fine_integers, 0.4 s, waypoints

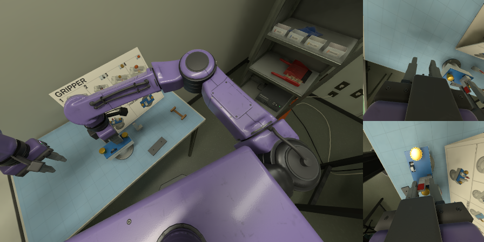R 419 131 126, 0 0 -100, 96 27 0, 30. L 396 339 153, 0 -1 -100, 52 -86 0, 33. Camera 111 -29 627, 45 -22 -87, -44 -90 0
41937,13079,12648,-18936,-25060,-31,3019,39637,33902,15306,30212,8426,-18,3342

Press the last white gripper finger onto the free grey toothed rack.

39723,10816,19648,-18872,-25127,-16,3019,39866,33230,17306,29583,10405,-14,3342
